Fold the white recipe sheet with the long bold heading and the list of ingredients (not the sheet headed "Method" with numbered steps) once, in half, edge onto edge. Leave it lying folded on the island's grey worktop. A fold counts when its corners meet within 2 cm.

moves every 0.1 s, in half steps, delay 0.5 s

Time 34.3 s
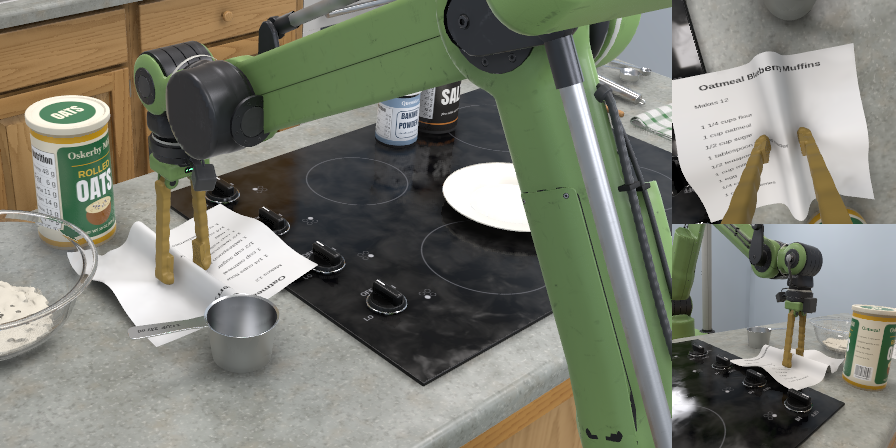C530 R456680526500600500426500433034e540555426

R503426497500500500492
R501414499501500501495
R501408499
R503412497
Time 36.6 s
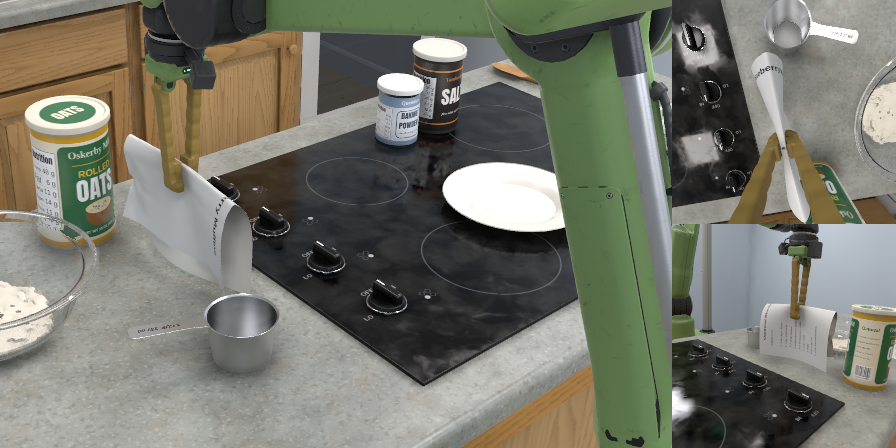C530 R456648526499600500426500433001e547549418

R513508507
R507514504
hold
R503500500
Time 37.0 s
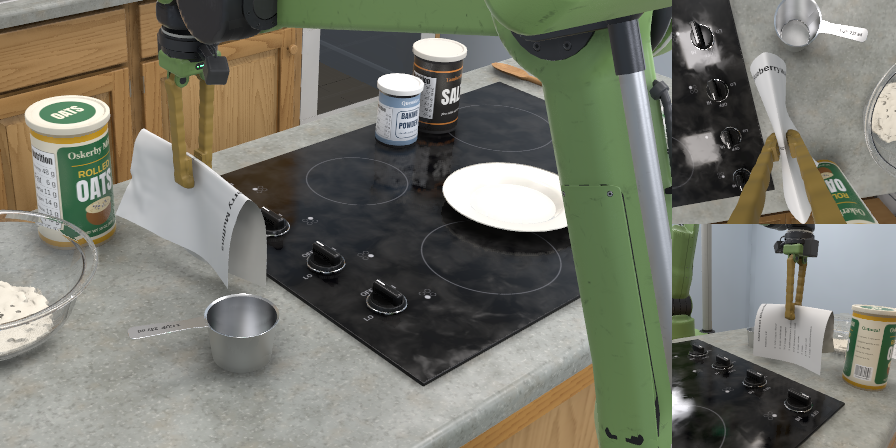C530 R461648530499600500426500433015e549549419

hold
hold
hold
hold
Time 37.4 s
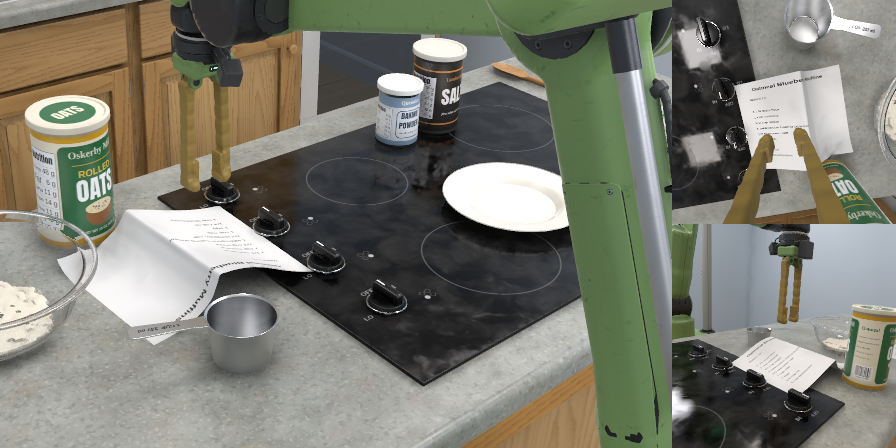C530 R463650532499600500426500433029e549549420

hold
hold
R496510496500500500509
R490524493500500500526
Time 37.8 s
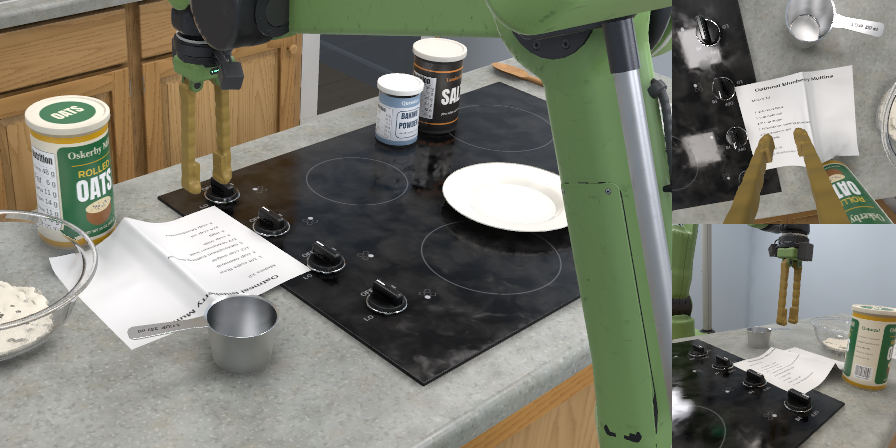C530 R463650532500600500426500433029e549549420

R484540490500502500500
R480550489500504500539
R477554489
R480554489500502500534
R484550490
R489544492500502500529
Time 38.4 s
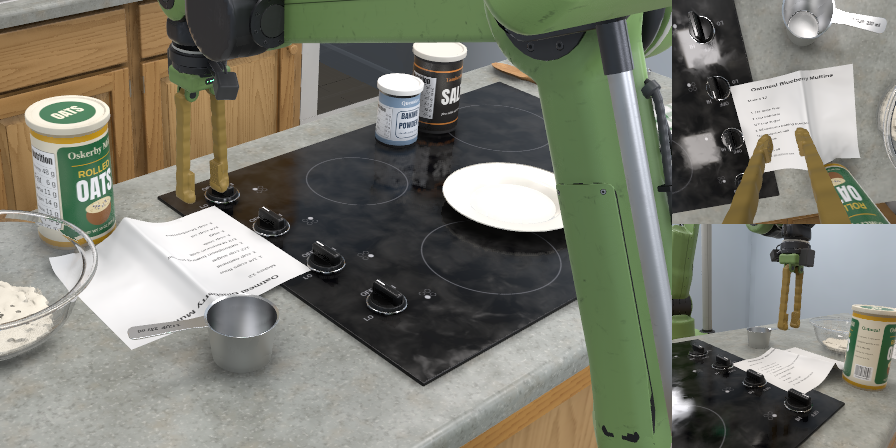C530 R461656531500600500425500433040e547550421

R491542495
R494540497
R497534497
R500528497
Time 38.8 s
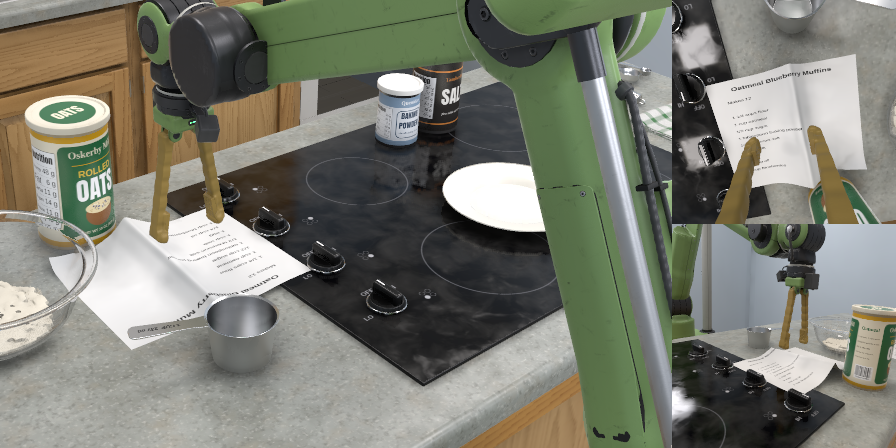C530 R457667529500600500424500435072e543552424

R500522497
R500514500
R501506499
hold
